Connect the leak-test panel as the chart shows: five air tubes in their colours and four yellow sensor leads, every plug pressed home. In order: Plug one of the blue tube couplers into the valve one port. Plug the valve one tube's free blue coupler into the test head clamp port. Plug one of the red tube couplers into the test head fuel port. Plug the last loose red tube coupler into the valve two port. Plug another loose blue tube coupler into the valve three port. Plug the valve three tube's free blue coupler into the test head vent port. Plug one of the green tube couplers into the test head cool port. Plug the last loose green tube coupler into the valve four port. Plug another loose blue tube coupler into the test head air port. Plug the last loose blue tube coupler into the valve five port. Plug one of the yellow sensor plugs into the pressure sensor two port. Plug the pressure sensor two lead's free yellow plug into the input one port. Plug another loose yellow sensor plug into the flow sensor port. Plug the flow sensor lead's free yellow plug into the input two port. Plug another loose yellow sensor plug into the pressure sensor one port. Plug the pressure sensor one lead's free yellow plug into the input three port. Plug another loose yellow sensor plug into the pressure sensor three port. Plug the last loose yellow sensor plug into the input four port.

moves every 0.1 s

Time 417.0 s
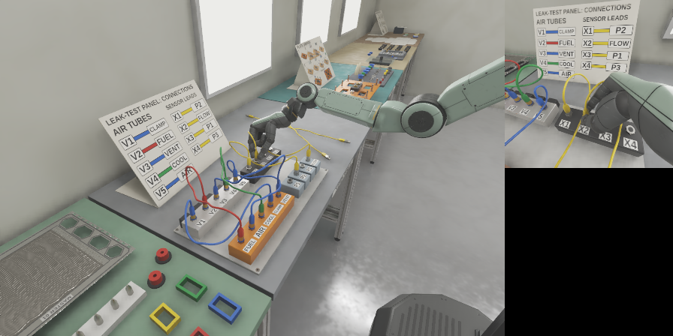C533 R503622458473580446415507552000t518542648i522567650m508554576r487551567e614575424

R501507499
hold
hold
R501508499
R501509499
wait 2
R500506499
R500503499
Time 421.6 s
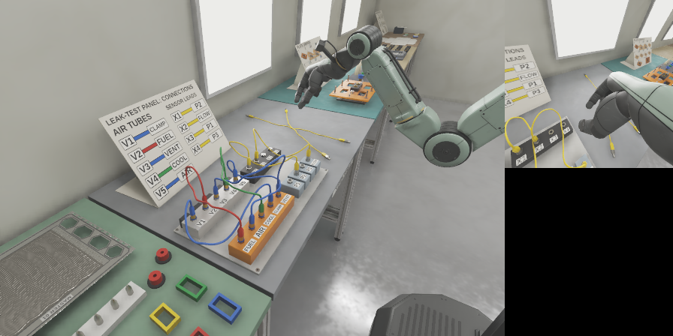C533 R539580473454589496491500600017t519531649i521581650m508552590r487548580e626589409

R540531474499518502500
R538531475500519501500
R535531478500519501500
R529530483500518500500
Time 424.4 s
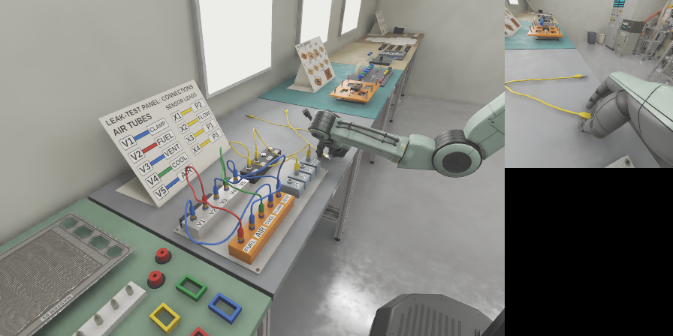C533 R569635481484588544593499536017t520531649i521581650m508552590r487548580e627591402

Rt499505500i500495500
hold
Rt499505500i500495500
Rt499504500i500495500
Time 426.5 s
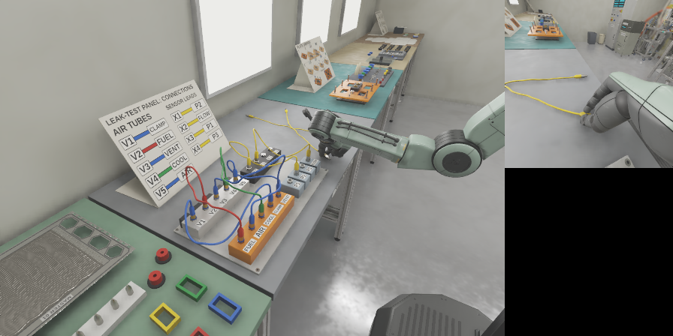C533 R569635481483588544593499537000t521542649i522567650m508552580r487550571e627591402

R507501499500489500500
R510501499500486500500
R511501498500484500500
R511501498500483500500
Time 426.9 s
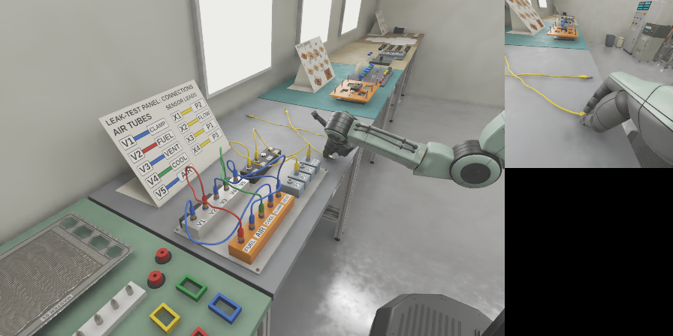C533 R573635480474589538582500557000t521542649i522566650m508553579r487550570e638597397

R512501499500482500500
R512501499501482500500
R512501499501483500500
R511501499500484500500
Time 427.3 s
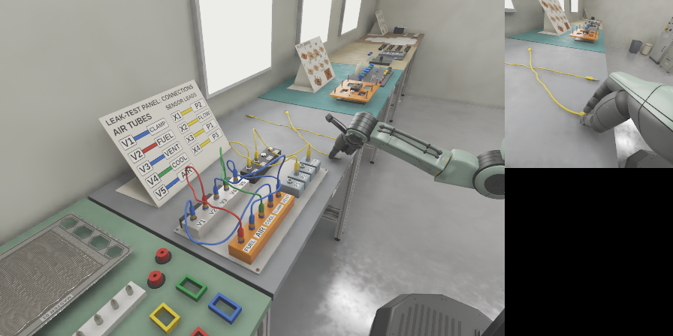C533 R577635480466589532567499574000t521542649i522566650m508553579r487550570e651601391

R509501499500486500500
R507501499501489500500
R508501498501493500500
R522501489500497500500
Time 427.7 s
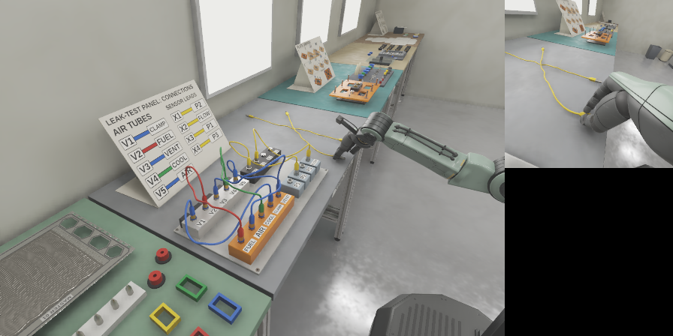C533 R581635478461588526553499585000t521542649i522566650m508553579r487550570e659602388

R536502480
R543506476
R542511476
R530517483
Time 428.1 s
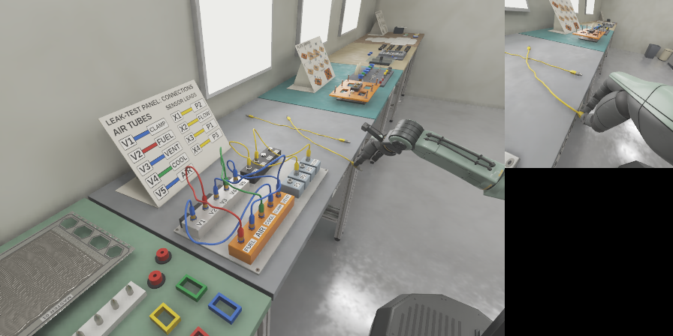C533 R597637468461588525553499585000t521545648i522564650m508553579r487550570e675603376

R513516493t499503499i500497499r500500501
R504510498t499498501i499504501m500499505r500499505
R501503499500500500500t499494501i499507501m500500507r500499506
R502497499t500491501i499509501m500500507r500499506
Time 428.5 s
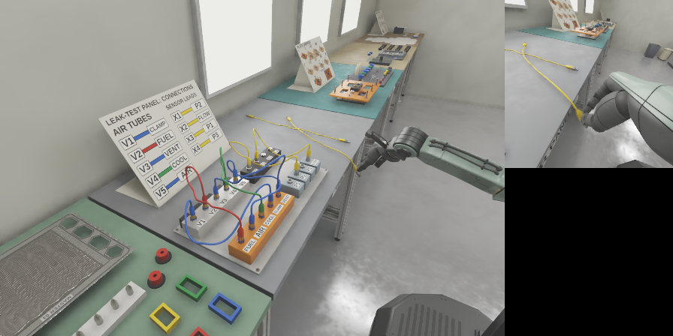C533 R600642467461588525553499585000t520545648i522566650m508553584r487549574e679603373

R503493498499500499500t500489500i499510500m500500505r500499505
R501491499496500494500t500489500i499511500
R499491501493500489500t500491500i499509500m500500502
R497493502491500486500t500496500i499506500r500500501
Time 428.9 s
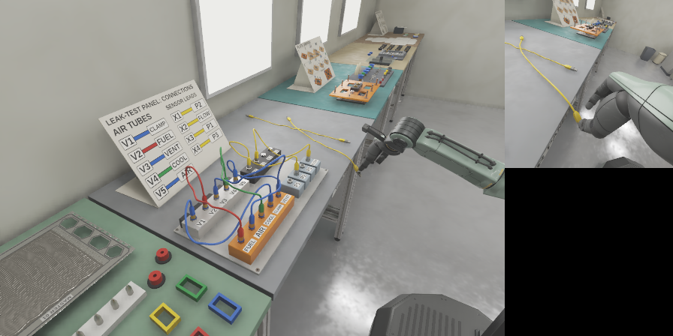C533 R601638466471594519553500585016t520531649i521580650m508553589r487548579e675603376

R496494502491500484500
R496494502490500484500
R497495502490500484500
R497495502491500485500
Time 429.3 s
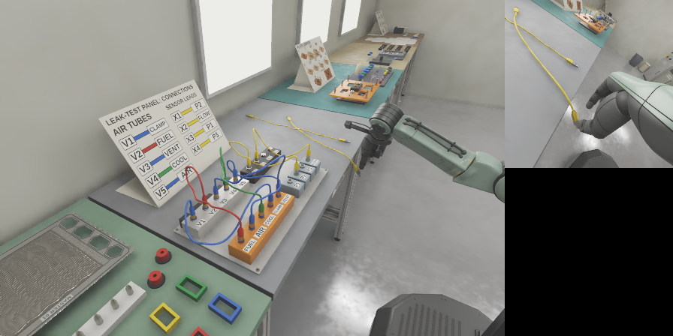C533 R601636466494600504553500585018t520531648i520581650m508553589r487548579e661603386

R497496502492500486500
R498497502494500490500
R498498501496500494500
hold
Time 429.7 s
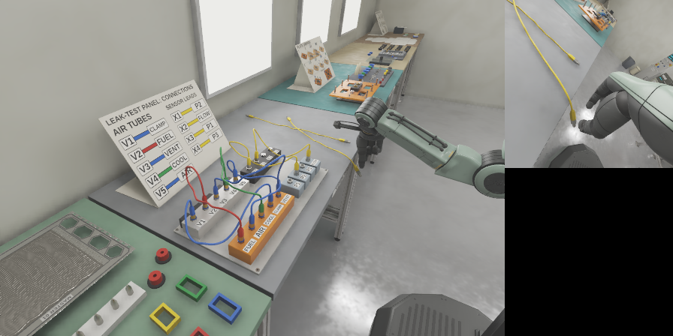C533 R600635466506600496553500585018t520531648i520581650m508553589r487548579e653601392

R500499500499500499500
hold
hold
hold
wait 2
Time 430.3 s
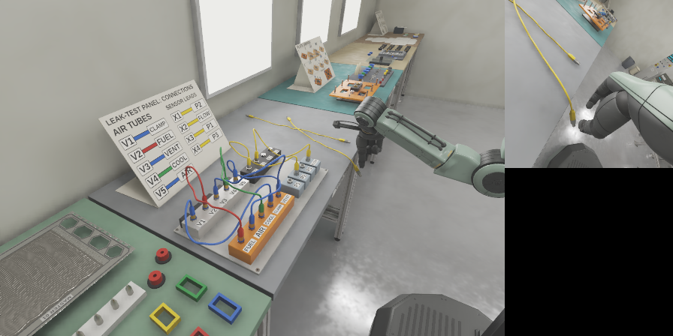C533 R600635466507600495553500585018t520531648i520581650m508553589r487548579e652601393

R501501501497502504500
R503501502494504508500
R504501503492505510500
R504501503490505512500
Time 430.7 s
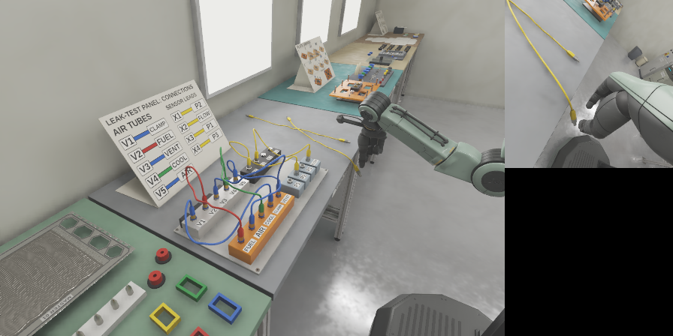C533 R601636467496599487556512582018t520531648i520581650m508553589r487548579e653601394

R505501503490505513500
R504503502491505512500
R499508502492504511500
R494513502494503508500
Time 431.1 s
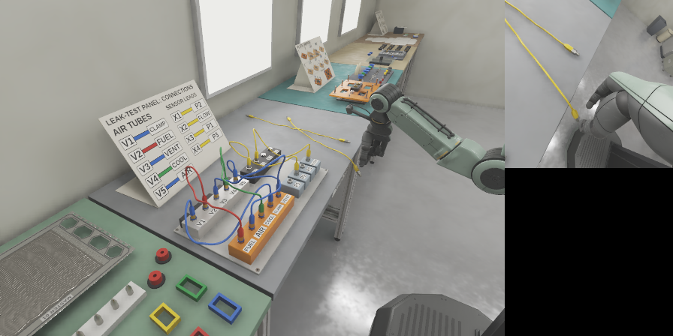C533 R601637467476594475558534574018t520531648i520581650m508553589r487548579e656601396

R491516501497501504500
R491515500
R494511499
R496506499
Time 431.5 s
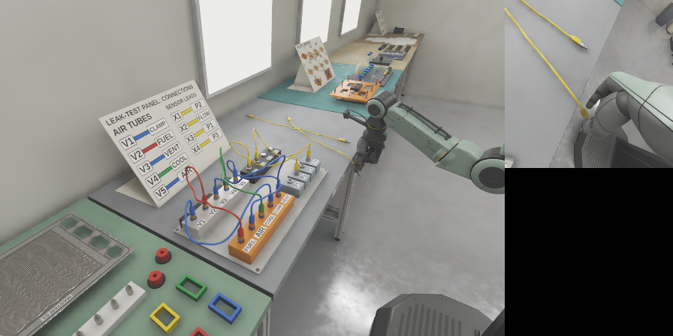C533 R598644467473592472557538573018t520531648i520581650m508553589r487548579e655601396

hold
hold
Rt500502500i500498500
Rt500505500i501494500
hold
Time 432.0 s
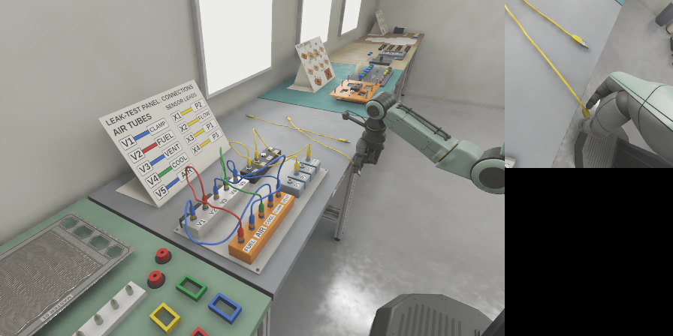C533 R597644467473592473557538573015t520532648i520579650m508553589r487548579e655601396

Rt500504500i501494500
Rt499503500i500495500
Rt499503500i500495500
Rt500504500i501494500
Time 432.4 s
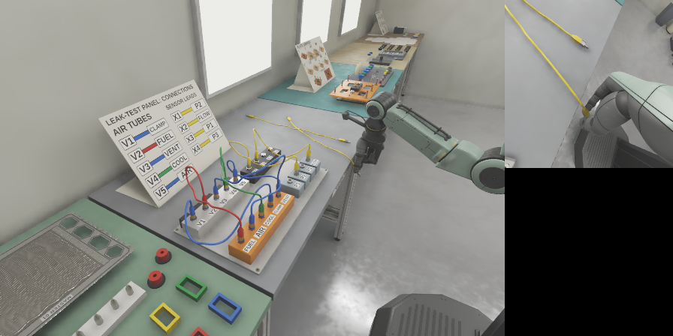C533 R597644467473592473557538573006t519537648i521572650m508553589r487548579e655601396

Rt501504500i501494500
Rt500504500i500494500
Rt500504499i500495498
Rt501514495i502485494m500499497r500500497
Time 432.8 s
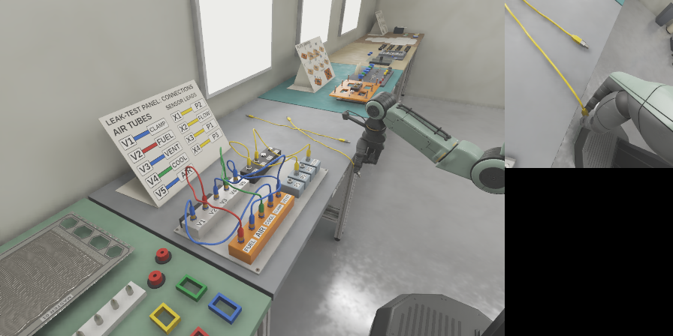C533 R597644467473592473557538573002t519539649i522568651m508553589r487548579e655601396

Rt503524491i505477489m500500496r500500496
Rt503527489i505474488m500500496
Ri501474488m500500496r500500497
Rt507524491m500500496r500500497
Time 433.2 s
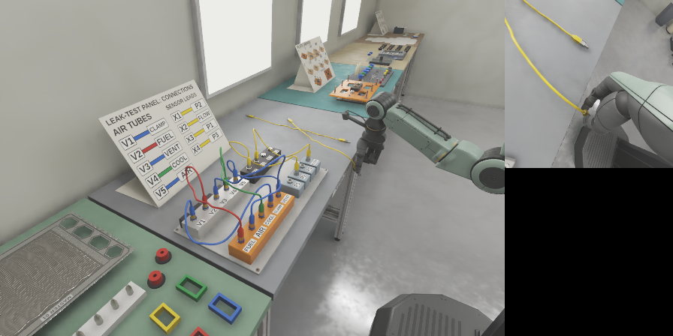C533 R597644467473592473557538573000t513543647i525566650m508553585r487548575e655601396

Rt512524491m500500496r500500497
Rm500500496r500501497
Ri505475489m500500496r500501497
hold
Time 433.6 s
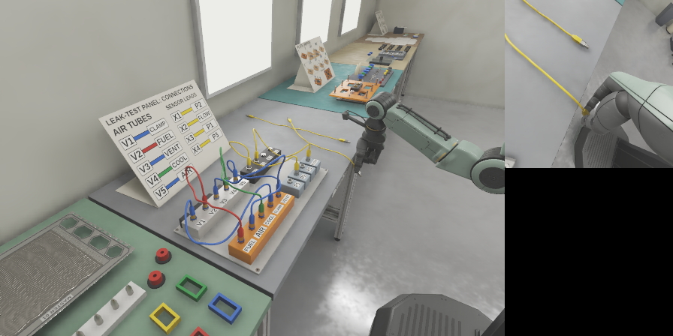C533 R597644467473592473557538573000t518541648i522566650m508553579r487549571e655601396

Rm500501497r500501497
hold
hold
R502490497506500500500m500500499r500502499
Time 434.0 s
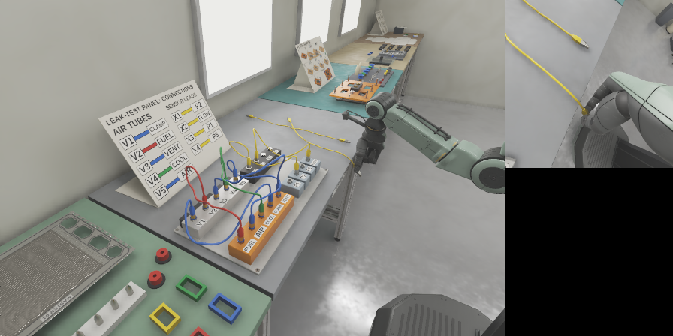C533 R597644467473592473557538573000t519541648i522566650m508554577r487550568e655601396

R504478495511499500500
R506470493515499499500
R507467493518500499500
R508465493518500499500
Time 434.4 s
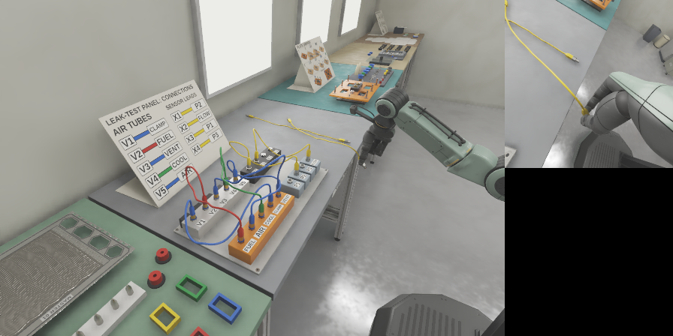C533 R600632465474596494557520580000t519541648i522566650m508554576r487552568e661603388

R508465493518500499500
R508466493518501500500
R508466492518502500500
R508466492519503500500
